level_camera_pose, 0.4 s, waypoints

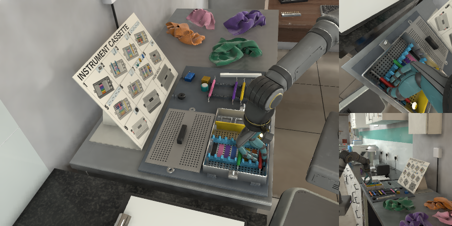R 180 608 466, 51 84 -19, -77 54 34, 13, tips 12 24 104, 18 49 105, 3 51 105. Base. Camera 642, -7 67 74, 99 11 0
R545652366551584481423554534013t500500500i500500500m500500500 B500500500

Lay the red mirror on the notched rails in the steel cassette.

R543648367551584481423554534013t500502500i500503500m500502500
